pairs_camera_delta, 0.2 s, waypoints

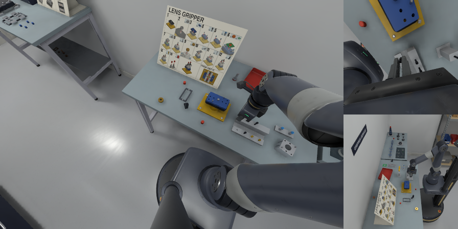R 307 12 569, 1 44 90, 66 -68 33, 9. Base. Head 30 64. Camera 611, 0 -44 -90

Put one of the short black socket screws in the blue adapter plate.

position x=-19 y=-45 z=-6 rotation rx=+0.0 ry=+4.2 rz=+8.5 grip=-2 | base forward=+0 left=+0 turn_left=+0.0 | head pan=-0.1 tilt=-0.1
